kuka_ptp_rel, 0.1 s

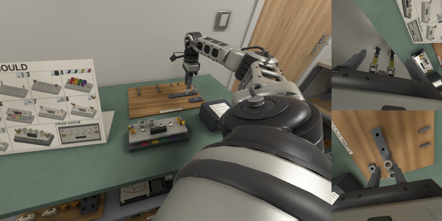R joints 58 83 -50 65 -96 96 -63, 362 -631 78, 0 0 -100, 68 -73 0, 35. L joints 129 15 -102 76 -53 99 -120, 435 41 305, 0 0 -100, 0 -100 0, 110. Torso joints 382. Base. Head -53 40. Camera 91 -68 405, 46 -62 -64, -80 -60 0

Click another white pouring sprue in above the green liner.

R: PTP_REL {A1 -0.45, A2 -0.02, A3 -0.21, A4 -0.20, A5 0.22, A6 -0.64, A7 -0.14}
